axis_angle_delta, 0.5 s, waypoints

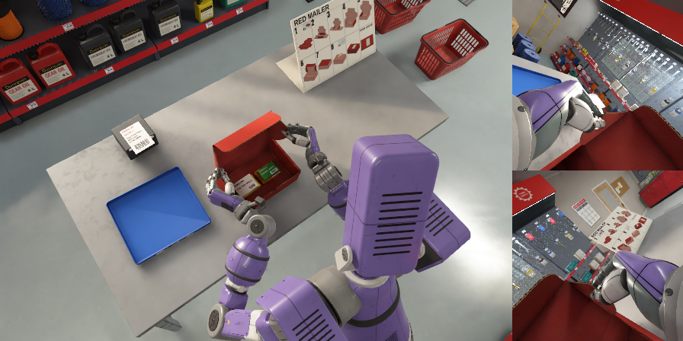R 531 -180 190, 87 45 -17, 46 -89 1, 0, tips 16 39 124, 21 53 125, 4 52 125, -12 51 121. L 524 90 190, 88 -45 -17, -46 -89 -1, 0, tips 16 -40 125, 22 -52 126, 4 -53 124, -12 -53 121. Base. Camera 89 331 1235, 32 -29 -90, -58 -81 6

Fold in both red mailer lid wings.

right position: 0.0 0.7 0.0; rotation: 0.13 0.13 -0.98 1.4; thumb: 0.1 1.4 -0.5; index: 0.0 -0.4 -0.2; middle: 0.1 -0.6 -0.2; ring: 0.0 -0.2 -0.1
left position: 0.1 -0.9 0.0; rotation: 0.02 0.10 0.99 1.8; thumb: 0.1 -1.6 -0.6; index: -0.2 1.1 -0.4; middle: 0.0 0.3 -0.1; ring: 0.0 0.0 0.0
base: 0.0 0.0 0.0
